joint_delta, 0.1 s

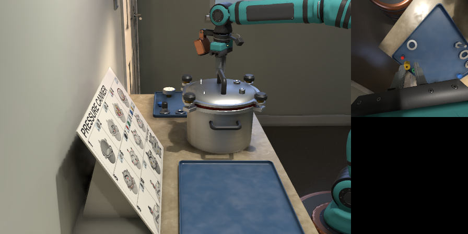R joints 40 -3 100 0 82 -2, 500 -364 981, 0 0 -100, 61 79 1, 24. Camera 820 1115 1439, -9 -91 -40, -100 9 0

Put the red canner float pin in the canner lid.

R527508542497451361500
